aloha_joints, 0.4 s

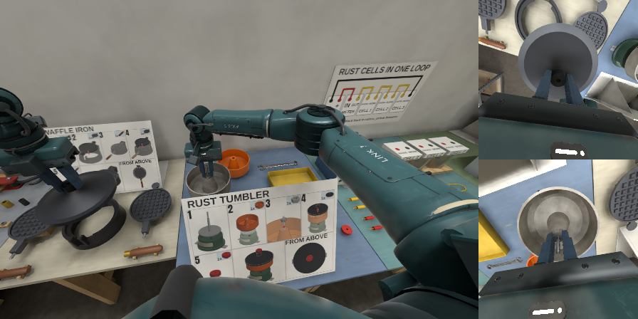R joints 86 9 -96 62 -91 82 -118, 553 -33 181, 0 0 -100, 16 99 0, 16. L joints 118 51 -122 92 -73 80 34, 497 306 289, 1 0 -100, -1 -100 0, 27. Torso joints 459. Base. Head -16 41. Camera 110 -23 616, 73 -21 -66, -27 -96 0
[2.058, 0.887, -2.132, 1.600, -1.273, 1.389, 0.595, 0.25, 1.498, 0.162, -1.673, 1.087, -1.585, 1.434, -2.055, 0.15, 0.459, 0.000, 0.000, 0.000, -0.278, 0.715]

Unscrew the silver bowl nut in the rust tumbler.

[2.058, 0.887, -2.131, 1.599, -1.273, 1.389, 0.595, 0.01, 1.499, 0.161, -1.675, 1.086, -1.589, 1.434, -2.629, 0.00, 0.459, 0.000, 0.000, 0.000, -0.278, 0.713]
